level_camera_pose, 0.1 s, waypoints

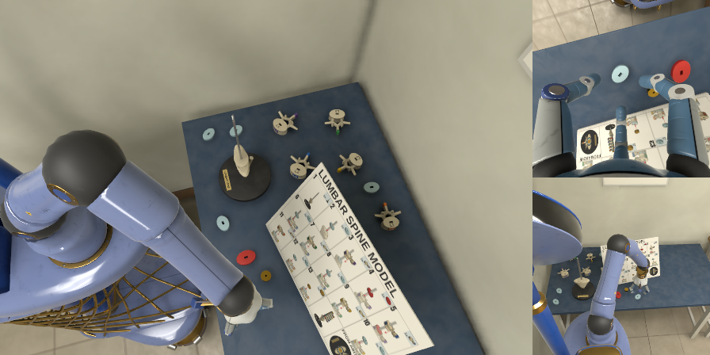R -83 909 82, -1 100 0, 47 0 89, 62, tips 0 -41 147, 32 19 147, -32 19 147. Base. Camera 1001, -3 91 42, 100 3 0
R479727271499600500547500589062t500500500i500500500m500500500 B500500500

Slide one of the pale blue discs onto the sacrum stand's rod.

R480736269500600500551500586053t500501500i499499500m501499500 B500500501
